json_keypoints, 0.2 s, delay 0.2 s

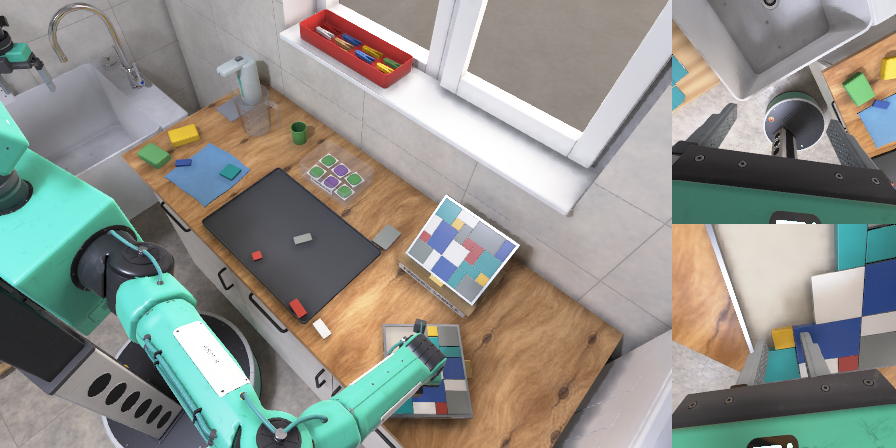R 256 -743 37, 0 0 -100, 51 -86 0, 40. L 348 506 304, 0 0 -100, 59 -80 0, 110. Base. Camera -38 -731 1065, 48 29 -83, 52 -85 0
{"right": {"points": [256.3, -742.6, 156.8, 241.2, -716.8, 36.8, 271.4, -768.3, 36.8]}, "left": {"points": [348.6, 506.2, 423.5, 386.9, 453.8, 303.4, 309.6, 558.4, 303.6]}, "base": [0.0, 0.0, 0.000]}

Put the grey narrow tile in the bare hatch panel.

{"right": {"points": [256.8, -742.0, 161.8, 241.9, -716.3, 41.8, 272.1, -767.7, 41.9]}, "left": {"points": [348.8, 506.3, 423.5, 387.0, 453.8, 303.5, 309.8, 558.4, 303.5]}, "base": [0.0, 0.1, 0.000]}
